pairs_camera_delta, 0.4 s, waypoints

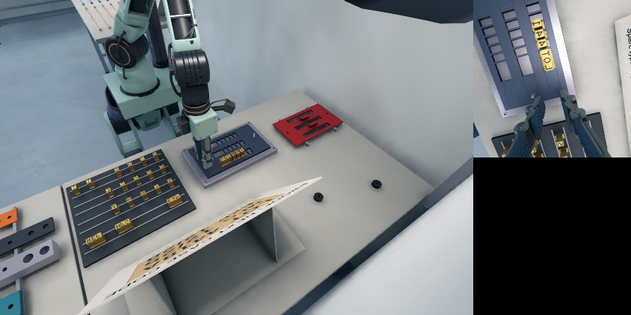R -95 0 715, -1 65 76, 55 64 -55, 28. Base. Camera 618, 1 -65 -76

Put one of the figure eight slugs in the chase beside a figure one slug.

position x=-86 y=+37 z=-31 rotation rx=-0.1 ry=-0.2 rz=+0.2
